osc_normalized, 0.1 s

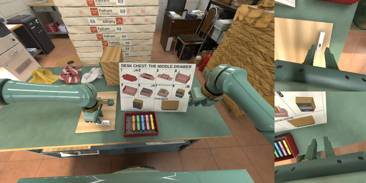R 394 -290 165, 17 1 -98, -2 -100 -1, 20. L 369 189 84, 0 0 -100, -100 9 0, 27. Base. Head -2 50. Camera 130 -3 589, 64 -2 -77, -3 -100 0

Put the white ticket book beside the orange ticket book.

[0.000, 0.000, 0.000, 0.000, 0.000, 0.000, 0.63, 0.001, 0.001, -0.023, 0.000, 0.000, 0.000, 0.51, 0.000, 0.000, 0.000, 0.000, 0.000]
